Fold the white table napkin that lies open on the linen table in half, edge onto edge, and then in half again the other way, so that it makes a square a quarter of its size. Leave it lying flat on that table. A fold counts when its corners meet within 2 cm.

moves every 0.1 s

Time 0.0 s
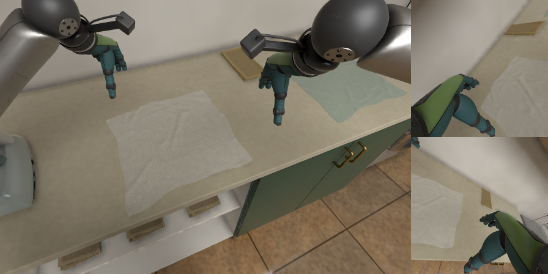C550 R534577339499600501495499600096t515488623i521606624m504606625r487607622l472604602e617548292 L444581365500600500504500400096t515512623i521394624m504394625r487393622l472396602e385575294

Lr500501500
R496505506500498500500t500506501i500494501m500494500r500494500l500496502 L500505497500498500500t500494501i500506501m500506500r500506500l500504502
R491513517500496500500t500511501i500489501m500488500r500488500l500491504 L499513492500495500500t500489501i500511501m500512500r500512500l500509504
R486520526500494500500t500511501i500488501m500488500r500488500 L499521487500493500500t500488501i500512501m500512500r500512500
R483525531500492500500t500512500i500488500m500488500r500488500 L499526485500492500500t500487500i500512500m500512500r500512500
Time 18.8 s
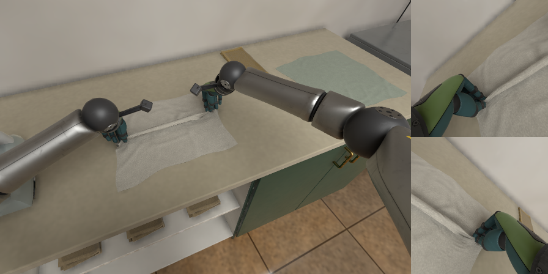C550 R502632392500600499457501590000t514546624i523552626m502550625r487547622l472549609e576574312 L435631358500600499542499409000t516460624i522449626m504454625r487453622l472451609e381594279

hold
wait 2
L500500500
Rt505528484i496480490m503493495r500504500l499504501 Lt504468483i498519491m501505496r500496500l499496501
Rt503504496i498499498m502506499r500511501l498514502 Lt501491495i499498499m500489500r499485501l498487502
Rt501479501i499515500m500521500r499521501l499521501 Lt499514500i500483501m499480501r499477501l499476501
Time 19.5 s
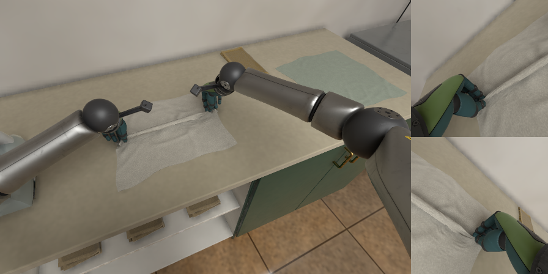C550 R502633392500600499457501590000t514547622i523554626m503553625r487554622l471557611e575575312 L435632359500600499542499409000t516458623i521445626m505449624r487444623l471443611e381594279

Rt500471502i498521500m501522501r500521500l500521500 Lt499523501i500480500m499477501r500477499l500481500
Rt501469501i498522498m502520500r501514499l501512499 Lt499525502i500481499m500484500r501486499l501490499
Rt500486500i499511499m502508500r501509499l502507499 Lt500512500i500490498m500489499l502493499
Rt500497500i500503500l501504499 Li500497499m500495500l501495499
Rm500499500
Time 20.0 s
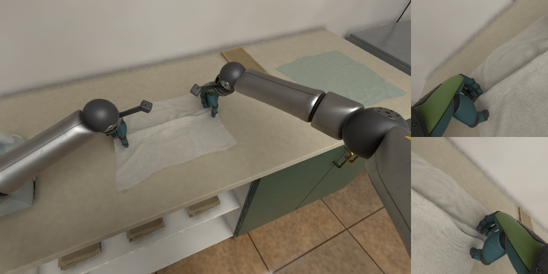C550 R502633392500600499457501590043t515517624i521576625m504575625r488574622l472575610e576575312 L435632359500600499542499409040t515481624i521425625m504426625r488425622l472424610e381594279

Ri500499500
Rt500501500i500499500
R500499500 L500499500
hold
R500498500 L500498500
R500497500 L500497500
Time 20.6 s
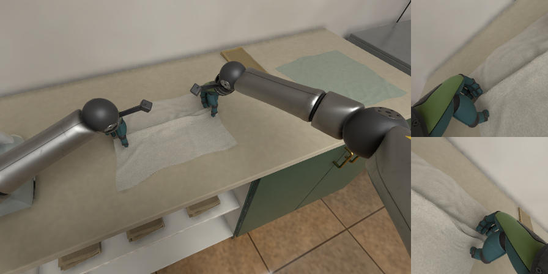C550 R502632392500600499457501590041t515519624i521574626m504575625r488575622l472577609e576575312 L435631358500600499542499409041t515481624i521425625m504426625r488425622l472423609e381594279

R500495500 L500495500
R500494500 L500494500
R502490496 L502490497
R504485491 L504485491
R509488481 L509487481
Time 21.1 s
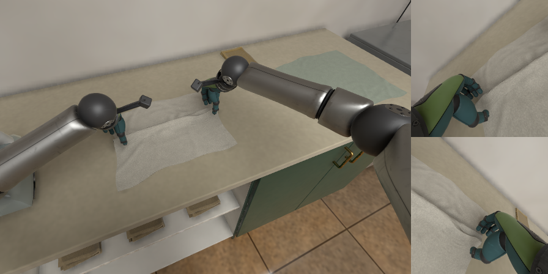C550 R504627389500600500457500590041t515519624i521574626m504575625r488575622l472577609e578573312 L436626356500600499542500409041t515481624i521425625m504426625r488425622l472423609e381593279

R513495472 L514495472
R516506469e529501489 L515506470
R513514472 L513514473
R509518481 L509518482
R504517493 L504517492
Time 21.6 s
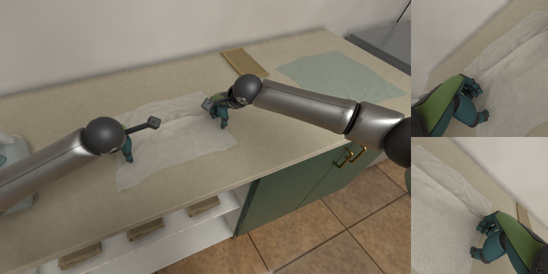C550 R510632376500600500457500590041t515519624i521574626m504575625r488575622l472577609e592574307 L442631343500600499542500409041t515481624i521425625m504426625r488425622l472423609e380596275

R500514500 L501513499
R500510500 L500510500
R501505498 L501506497e499499499
R503504493 L503502494
R507504487 L506502487
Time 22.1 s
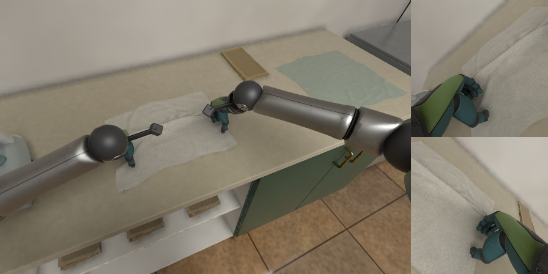C550 R511635375500600500457500590041t515519624i521575626m504575625r488575622l472577609e593577306 L443634341500600500542500409041t515481624i521425625m504426625r488425622l472423609e380597274

R510504480m499500500 L510502480i500501500
R512504475 L512502475
R514504472e521498488 L514502473
R514504472i500498499 L514502473
R513504474 L512502474i500502500
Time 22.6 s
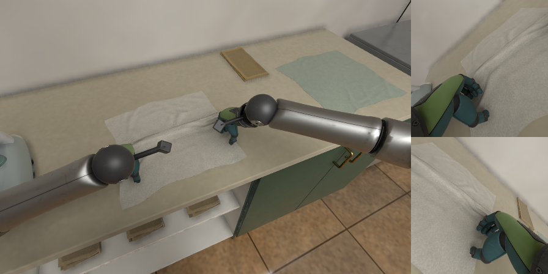C550 R517635361499600501457499590040t515520624i521574625m504575625r488575622l472577609e603576300 L450634328500600500542500409041t515481624i521425625m504426625r488425622l472423609e381601272

R510503479 L509502479
R507503486 L507502486
R504499492i500501501m501499501 L504498493
R502494497 L502493497
R497484506 L498484506e498491508
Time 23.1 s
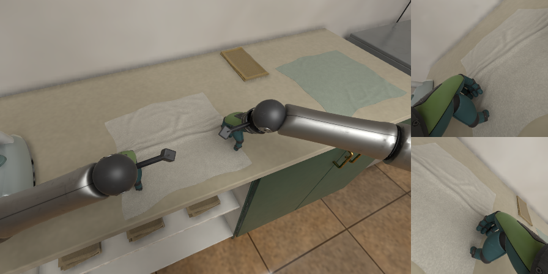C550 R519633357500600500457500590040t515519624i521574626m504574626r488575622l472577609e608576296 L452632322500600499542499409040t515481624i521427625m504426625r488425622l472423609e383603272

R492476515 L493476515i500499500
R487478527m500501500 L486478528
R482485537 L481485539
R481492539e470493520 L480492540
R484496532 L483496533
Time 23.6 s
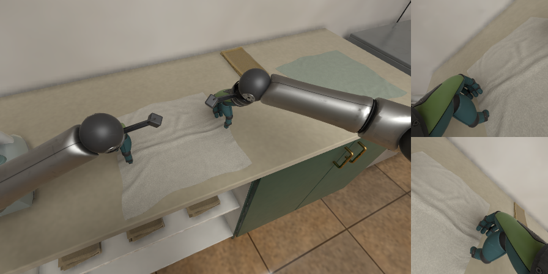C550 R511624373500600499457501590040t515519624i521574626m504575626r488575622l472577609e597571305 L444623339500600499542499409041t515481624i521426625m504426625r488425622l472423609e381595277

R491498519 L490499520
R497500508
L500500501
hold
hold
R500507500 L499507501
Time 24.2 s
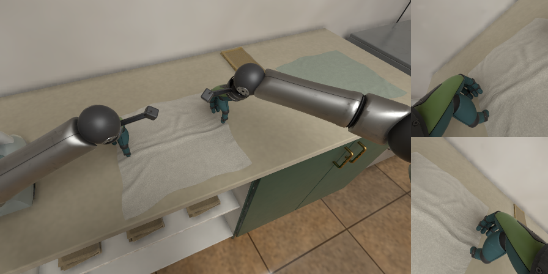C550 R510624377500600499457501590040t515519624i521574626m504575626r488575622l472577609e592571307 L442623343500600499542499409041t515481624i521426625m504426625r488425622l472423609e380594277

R500516501 L498517502
R499520501 L498521503
R500518500 L499518502
R500516500501500500500 L500515500
R500514500 L500513499
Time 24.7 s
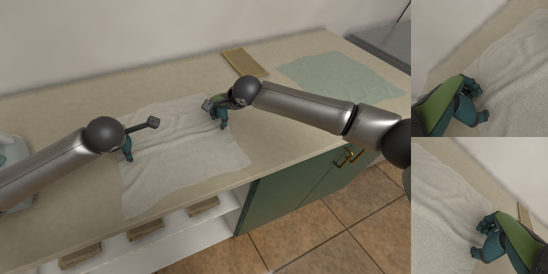C550 R510633377500600500457500590040t515519624i521574626m504575626r488575622l472577609e591576306 L441632344500600499542499409041t515481624i521426625m504426625r488425622l472423609e380597275

R500509500 L500510500
R500505500
L500504500
Rm499501500
Li501498501
Lt499499501m500498501
Rt500501500i500499500m500499500r500498500l500499500 Li501499501m500500501r500501500l500501500
Rt500505500i500495500m500495500r500495500l500495500 Lt500495500i500504500m500505500r500505500l500505500
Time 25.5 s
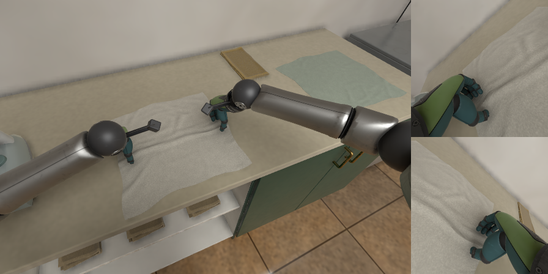C550 R509635377500600501457499590040t515519624i521573625m504574625r488574622l472576609e591577307 L441634345500600500542500409039t515481625i521427626m504426625r488426622l472424609e380598274

R500504499r500495500 Lt500494500i500505500
Rt500505500i500495500m500495500r500495500l500495500 Li500506500m500505500r500505500l500505500
R501503499t500505500i500495500m500495500r500495500l500495500 L500503499t500495500i500505500m500505500r500505500l500505500
Rt500505500i500495500m500495500r500495500l500495500 Lt500494500i500505500m500505500r500505500l500505500e499498501
Rt500505500i500494500m500495500r500495500l501495500 Lt500494500i500506500m500505500r500505500l501505500
